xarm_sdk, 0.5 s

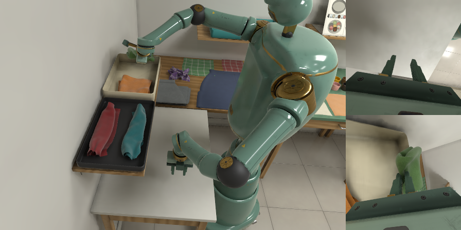R 613 -257 401, 28 -67 -68, 0 -71 70, 10. L 371 233 115, 0 0 -100, -100 1 0, 41. Base. Camera 416 849 1028, 0 -74 -68, -100 -5 5
right.set_servo_cartesian([613.3, -257.3, 401.4, 134.1, -11.5, 11.8])
right.set_gripper_position(74)
left.set_servo_cartesian([371.2, 232.8, 114.7, 180.0, -0.2, -90.5])
left.set_gripper_position(313)
base.move(0.0, 0.0, 0.0)

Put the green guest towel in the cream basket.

right.set_servo_cartesian([613.6, -229.2, 388.2, 134.4, -11.5, 11.7])
right.set_gripper_position(55)
left.set_servo_cartesian([371.2, 233.0, 114.7, 179.9, -0.2, -90.5])
base.move(0.2, 0.0, 0.0)
